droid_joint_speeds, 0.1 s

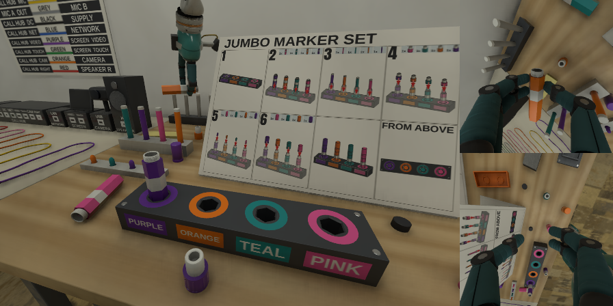R joints 129 51 -90 89 -66 87 23, 504 -74 242, 0 0 -100, -76 -65 0, 39, tips 0 -29 145, 12 28 146, -12 28 146. L joints 93 91 -76 95 -106 82 -91, 535 516 154, 20 39 -90, -44 -78 -44, 20, tips 0 19 144, 12 -18 146, -12 -18 146. Torso joints 436. Base. Head 40 25. Camera 174 59 206, 70 58 -42, 64 -77 0

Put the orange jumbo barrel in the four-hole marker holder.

[0.00, 0.00, 0.00, 0.00, 0.00, 0.00, 0.00, 0.69, 0.000, 0.000, 0.000, 0.000, 0.000, 0.000, 0.000, 0.000, 0.000, 0.13, 0.18, 0.10, 0.53, -0.26, 0.43, 0.92, 0.96, 0.000, 0.000, 0.000, 0.000, 0.000, 0.000, 0.000, 0.000, 0.000, 0.000, 0.000, 0.000, 0.00, 0.00, 0.00]
